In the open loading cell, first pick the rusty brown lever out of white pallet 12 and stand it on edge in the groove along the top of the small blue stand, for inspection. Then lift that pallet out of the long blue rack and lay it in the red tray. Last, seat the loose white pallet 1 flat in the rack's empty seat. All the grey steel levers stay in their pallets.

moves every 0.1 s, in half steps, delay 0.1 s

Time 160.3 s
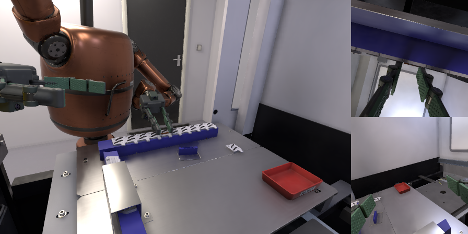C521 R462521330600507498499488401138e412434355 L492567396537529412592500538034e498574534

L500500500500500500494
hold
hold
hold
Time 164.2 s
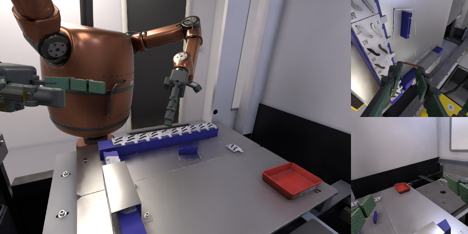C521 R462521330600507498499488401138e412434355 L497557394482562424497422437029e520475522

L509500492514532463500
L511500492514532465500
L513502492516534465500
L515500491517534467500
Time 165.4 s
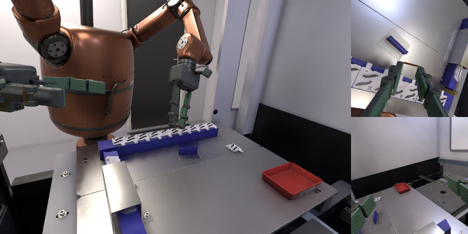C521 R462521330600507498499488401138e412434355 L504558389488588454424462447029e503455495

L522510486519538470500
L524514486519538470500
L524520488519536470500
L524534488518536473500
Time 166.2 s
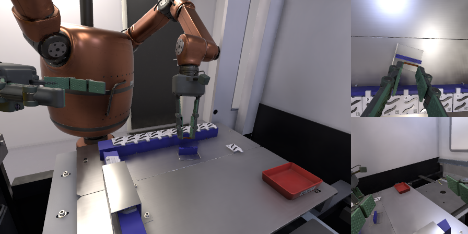C521 R462521330600507498499488401138e412434355 L512566384503597476402498480029e494460476

hold
hold
hold
hold
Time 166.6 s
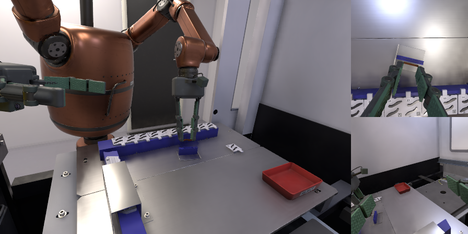C521 R462521330600507498499488401138e412434355 L512567385504597476402500482029e493460475

L501504496
L503510491500498500500
L504514489
L503514491
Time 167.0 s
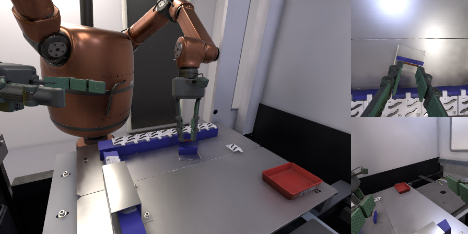C521 R462521330600507498499488401138e412434355 L512568384504597476402500481029e493460475

L502508498
L500504500498498498500
hold
hold
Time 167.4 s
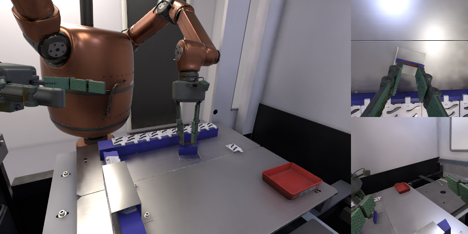C521 R462521330600507498499488401138e412434355 L513570383505597476402500481029e493462474

L500498502500500500500
hold
hold
L500500500
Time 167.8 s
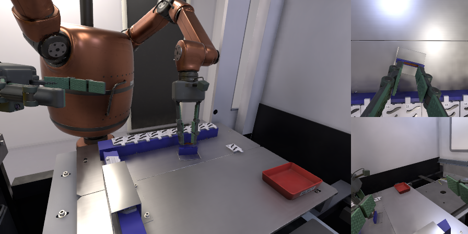C521 R462521330600507498499488401138e412434355 L513570383505597476402500480029e493462474

hold
L500502500
L502504502
hold
L500504502
L500504502
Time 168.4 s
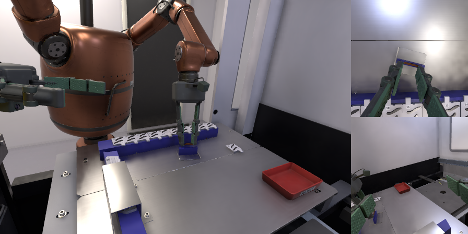C521 R462521330600507498499488401138e412434355 L513570383505597476402500480029e494462474

hold
L500504502
hold
L500504500
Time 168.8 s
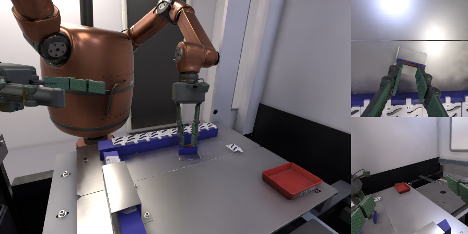C521 R462521330600507498499488401138e412434355 L513571383505597476402500480029e494463474

hold
L498504500
hold
L498504502
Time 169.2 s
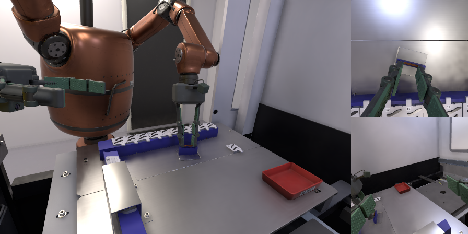C521 R462521330600507498499488401138e412434355 L513571383505597476402500480029e494463473

hold
L500504502
hold
L500500500
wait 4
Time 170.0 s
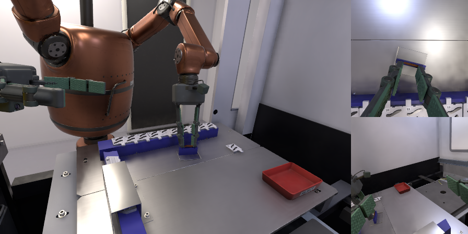C521 R462521330600507498499488401138e412434355 L513572383505597476402500480029e494463473

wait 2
L500500502500500500504
hold
L500500502
hold
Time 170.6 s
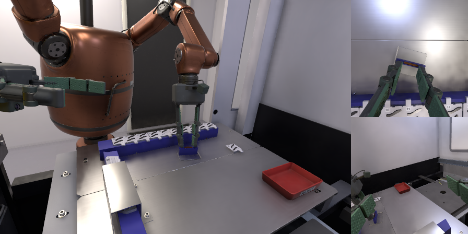C521 R462521330600507498499488401138e412434355 L513572383505597476402500480033e494463473

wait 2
R496490503500498502460 L500494500
R493480505499496508460 L500484500
R485460509499490516460 L500468500
R478444516496486523460 L499450504
R476428524495484531460 L498438523496502499500
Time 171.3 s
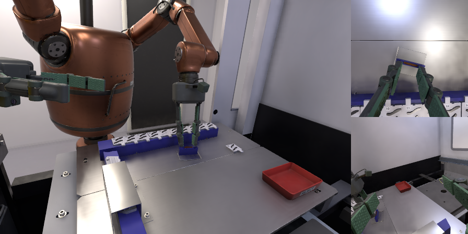C521 R461519330599511500501488401123e414431359 L513570383505597476402500480033e494462474

R477422532492484538460 L497430545492506499540
R482422539491488542460 L495428570486508498540
R492430548489490542460 L496428588482510499540
R501442557485496543463 L496432596479510497500
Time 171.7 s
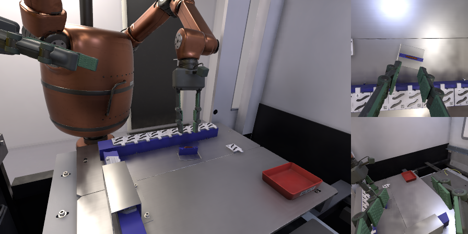C521 R457507335595531508513486402087e423421379 L513559388505596472402500482041e494453483

R512456561483500541500 L494436600479510497500
R521470567481506542500 L493440605479510497500
R532484572478512538500e609552691 L494444609480510499500e515464652
R544500580478514538500e613584702 L494448609480512499500e514478658
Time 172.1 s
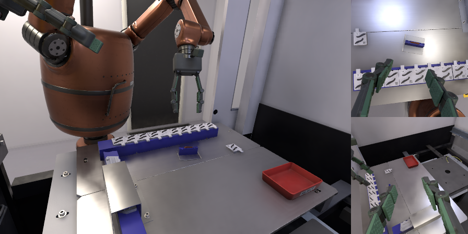C521 R458499344584553505517481403051e436419408 L512548404505592460401501488075e498442505

R555516584477516534500e602610708 L496454610478512500500e513494662
R565536588479514530500e574622703 L496456610478512500500e512510670
R570550590484512525500e553630686 L494456612478512500500
R571566585491506518500e533618651 L494456612478512500500
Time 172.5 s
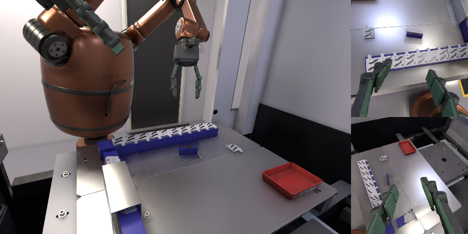C521 R467500357571569490514472405050e453434442 L512540422503586448400500494075e500439532

R573580575e514598611 L494460612478512502500
R574592565504496501500e511572567 L496462610478512502500
R572598557511492494500 L496462610478512502500
R567602552514488488500 L496462610478512502500
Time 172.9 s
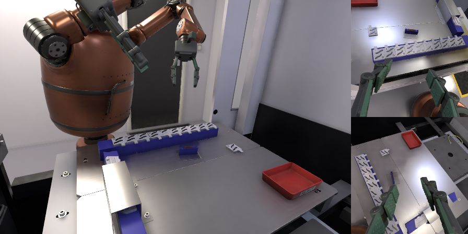C521 R479512371565574485514469406050e457452463 L511533441500578437400500501075e499447562

R565608548518486485500 L498462610478512502500
R561610549522482484500 L499466602478512504500
R555610550524480484500 L499470589480510503500
R537608555526474488500 L498476573484508503500
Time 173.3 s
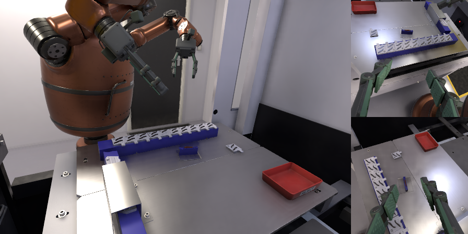C521 R491532380571570499520478404050e465461460 L510526461494568427400500508075e488465594

R516602558529470491500 L497480557488506502500
R487592557528466497500 L497486541492506501500
R466582552527466502500 L498492527
R462576541519474505500 L500496514
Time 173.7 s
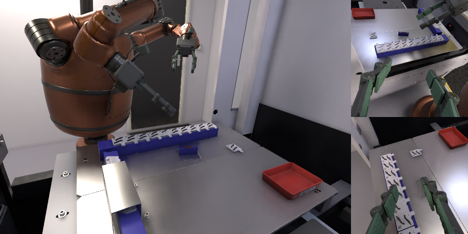C521 R494547389573566518532490406050e472466450 L510523470492563422401500511075e482470602

R470574527513482504500
R484560515507490503500
R491544506
R496524501
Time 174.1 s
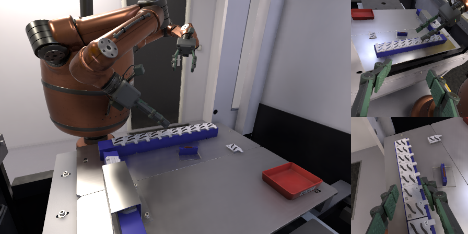C521 R489560394568565533544499410050e479474440 L510523472491562422401500512075e481471603

hold
hold
L498500500498500500500
hold
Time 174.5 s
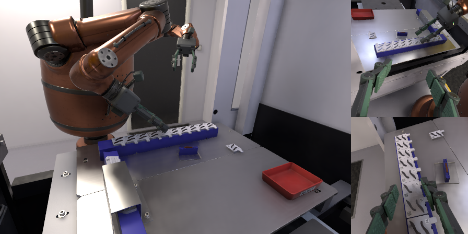C521 R489563394568565534545500410050e480476438 L510523472491562422401500512075e481471603

hold
hold
R502510500e500500490
R502520500502500500500e506508487 Le499494496
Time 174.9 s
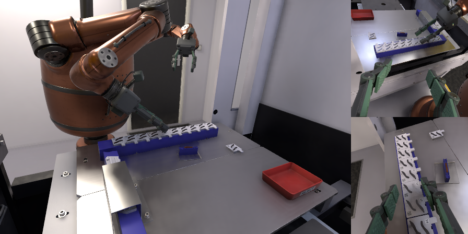C521 R489563394568565534545500410050e480476438 L510523472490561422401500512075e480471603

R504526499
R502524500
hold
L500500500
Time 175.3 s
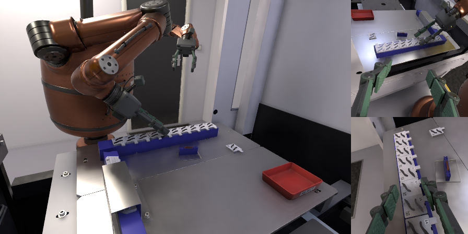C521 R489566394568565534545500410050e481478436 L510523472490561422401500512075e480470603

R500502500
R500500500
R500500500500498500489
hold
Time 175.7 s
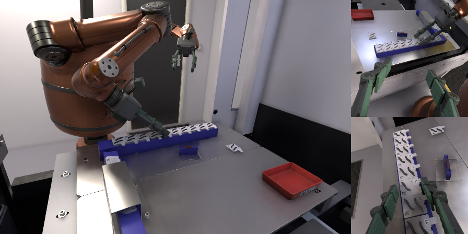C521 R489567394568565534545500410050e481478436 L510523472490561422401500512075e480470603

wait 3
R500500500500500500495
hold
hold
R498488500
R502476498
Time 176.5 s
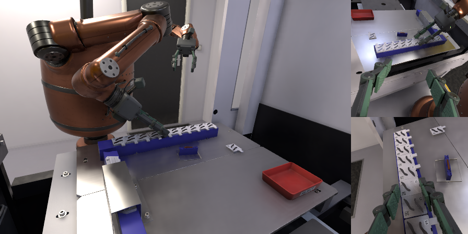C521 R490567394568565535545500411043e481479436 L510523472490561422401500512075e480470603

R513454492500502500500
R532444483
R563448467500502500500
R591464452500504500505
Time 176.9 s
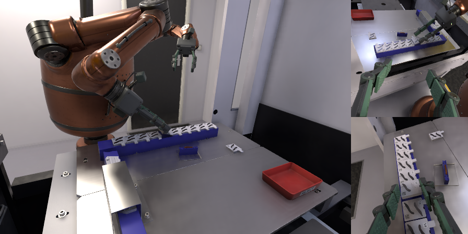C521 R491562393568565534545501411043e480474438 L510523472490561422401500512075e480470603

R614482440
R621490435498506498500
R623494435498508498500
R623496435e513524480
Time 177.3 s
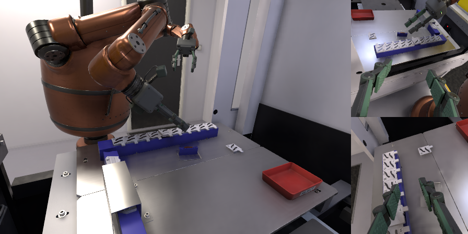C521 R508557385568565534544501410043e479472437 L510523472490561422401500512075e480470603

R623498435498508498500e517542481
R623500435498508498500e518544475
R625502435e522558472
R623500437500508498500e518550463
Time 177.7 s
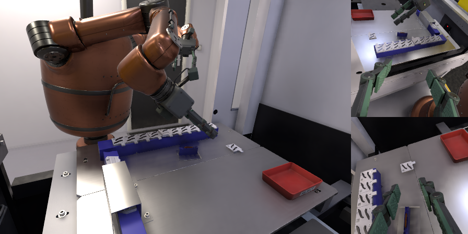C521 R531557373569566531540501409038e482479431 L510523472490561422401500512075e480471603

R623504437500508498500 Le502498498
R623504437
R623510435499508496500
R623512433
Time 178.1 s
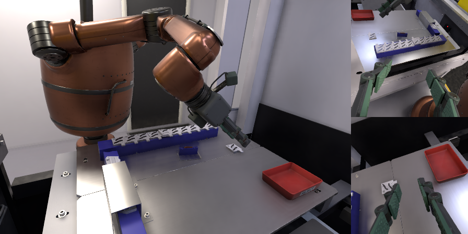C521 R551557362569566529538501407038e485486421 L510523472491561422401500512075e480470603

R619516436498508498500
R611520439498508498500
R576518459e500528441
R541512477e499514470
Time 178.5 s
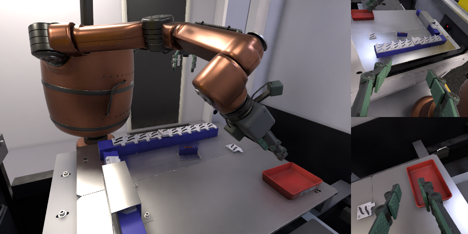C521 R571560352570566527535501406038e486494408 L510523472491561422401500512075e480470603

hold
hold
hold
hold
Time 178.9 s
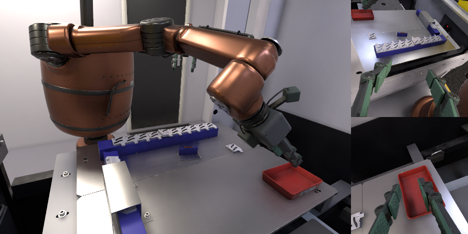C521 R573561350571566526534500406038e486494407 L510523472490561422401500512075e480470603

R490496504500500500514
R478490512500498500500
R453484524500498502500
R431480536498496502500
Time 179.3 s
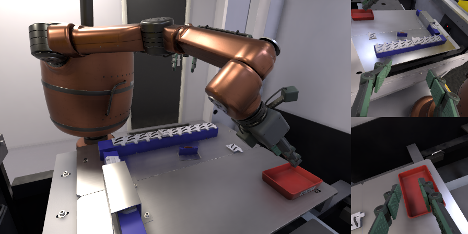C521 R572560351571565526534500406042e486493408 L510523472490561422401500512075e480470603

R409474548499494504500
R394472556499494504500e492456574
R384474560499492506500
R381478562499492506500
